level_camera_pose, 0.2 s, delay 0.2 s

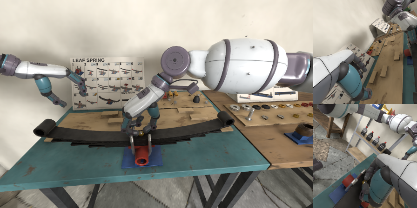R -55 297 301, -6 100 -3, -92 -7 -38, 3, tips 24 40 133, 27 73 136, 9 54 92. L -335 225 426, 19 97 18, -69 26 -68, 57, tips 21 -19 153, 30 -97 155, 6 -96 155. Base. Head -4 31. Camera 394, 0 52 86, 100 0 0
R486574325494600497408493462003t500500500i500500500m500500500 L416556357519597518431526432057t500500500i500500500m500500500 B500500500 E500500

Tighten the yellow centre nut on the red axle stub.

R486574325494600497408493462000t502519491i504482489m500500494
